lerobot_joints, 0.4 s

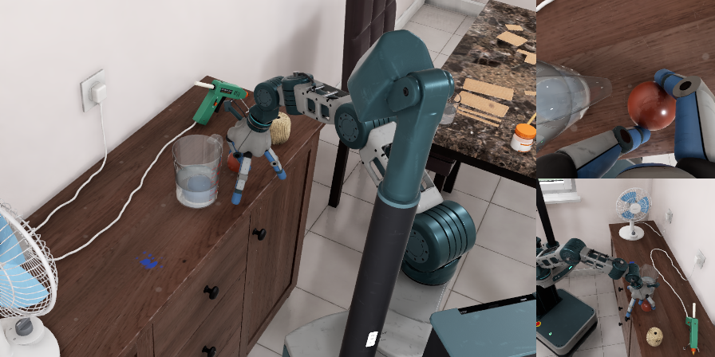R joints 41 -60 54 60 -17 49 137, 709 143 837, 19 26 -95, -21 -93 -30, 76, tips 0 32 139, 65 0 163, 0 126 136, -125 0 136. Torso joints 530. Camera -610 539 1930, 73 -27 -63, -29 -95 8
{"j1.pos": 41.2, "j2.pos": -59.9, "j3.pos": 54.3, "j4.pos": 59.6, "j5.pos": -16.9, "j6.pos": 49.2, "j7.pos": 137.0, "grip.pos": 47, "thumb_x.pos": 0.0, "thumb_y.pos": 31.6, "thumb_z.pos": 139.4, "index_x.pos": 65.1, "index_y.pos": 0.0, "index_z.pos": 162.8, "middle_x.pos": 0.0, "middle_y.pos": 126.2, "middle_z.pos": 135.7, "ring_x.pos": -125.4, "ring_y.pos": 0.0, "ring_z.pos": 136.3, "t1.pos": 530.3}

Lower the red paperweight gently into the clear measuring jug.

{"j1.pos": 47.9, "j2.pos": -66.7, "j3.pos": 45.4, "j4.pos": 66.5, "j5.pos": -17.8, "j6.pos": 50.5, "j7.pos": 138.8, "grip.pos": 50, "thumb_x.pos": 0.0, "thumb_y.pos": 27.3, "thumb_z.pos": 143.0, "index_x.pos": 47.8, "index_y.pos": 0.0, "index_z.pos": 162.8, "middle_x.pos": 0.0, "middle_y.pos": 126.4, "middle_z.pos": 135.5, "ring_x.pos": -125.6, "ring_y.pos": 0.0, "ring_z.pos": 136.0, "t1.pos": 530.6}
